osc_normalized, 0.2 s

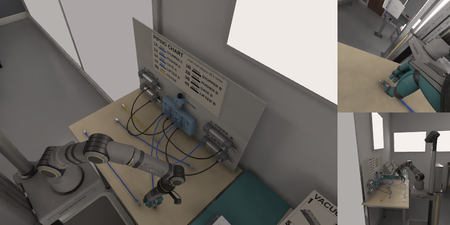R 297 -332 32, -1 -10 -99, -85 53 -4, 21, tips 12 23 104, 18 56 105, 3 56 105. Base. Camera 108 -642 1058, 43 50 -75, 76 -65 1

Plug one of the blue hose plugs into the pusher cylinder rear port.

[-0.001, 0.000, -0.041, -0.014, 0.005, 0.004, 0.48, 0.000, 0.000, 0.000, 0.000, 0.000, 0.000, 0.000, 0.000, 0.000, 0.000, 0.000, 0.000]
